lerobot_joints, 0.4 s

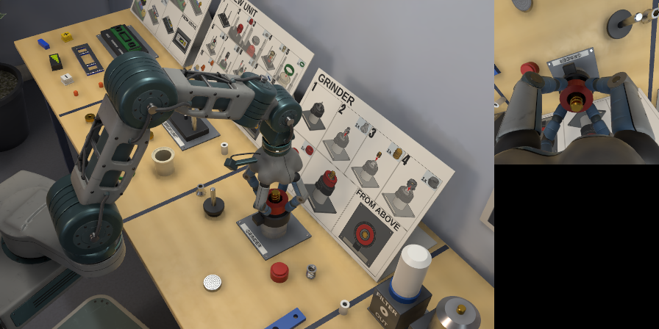R joints 80 -57 24 101 0 55 -32, 452 -319 912, 1 0 -100, 99 16 1, 51, tips 0 -34 155, 33 0 156, 0 36 156, -37 0 157. Torso joints 569. Base. Camera -222 -796 1845, 54 45 -71, 64 -77 0
{"j1.pos": 80.5, "j2.pos": -57.2, "j3.pos": 23.5, "j4.pos": 101.1, "j5.pos": -0.3, "j6.pos": 54.9, "j7.pos": -32.1, "grip.pos": 32, "thumb_x.pos": 0.0, "thumb_y.pos": -34.2, "thumb_z.pos": 155.5, "index_x.pos": 33.5, "index_y.pos": 0.0, "index_z.pos": 156.2, "middle_x.pos": 0.0, "middle_y.pos": 36.0, "middle_z.pos": 156.5, "ring_x.pos": -36.6, "ring_y.pos": 0.0, "ring_z.pos": 156.6, "t1.pos": 569.3, "forward.pos": 0.0, "left.pos": 0.0, "turn_left.pos": 0.0}

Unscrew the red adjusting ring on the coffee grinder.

{"j1.pos": 84.6, "j2.pos": -62.2, "j3.pos": 25.5, "j4.pos": 97.8, "j5.pos": 0.2, "j6.pos": 56.6, "j7.pos": -85.5, "grip.pos": 23, "thumb_x.pos": 0.0, "thumb_y.pos": -15.4, "thumb_z.pos": 147.3, "index_x.pos": 1.4, "index_y.pos": -2.0, "index_z.pos": 139.2, "middle_x.pos": 2.0, "middle_y.pos": 3.0, "middle_z.pos": 140.5, "ring_x.pos": -2.6, "ring_y.pos": -2.0, "ring_z.pos": 140.6, "t1.pos": 568.8, "forward.pos": 0.0, "left.pos": 0.0, "turn_left.pos": 0.0}
